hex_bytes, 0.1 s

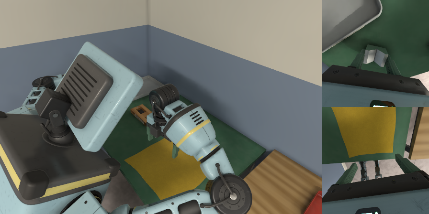R 17 529 491, 0 100 0, 73 0 -69, 110. L -327 718 1041, 0 100 0, -6 0 -100, 55. Base. Camera 749, 1 59 81, 100 -2 0

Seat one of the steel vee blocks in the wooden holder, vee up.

80080080080080080000083D81875D7FA8137CE97F800800800
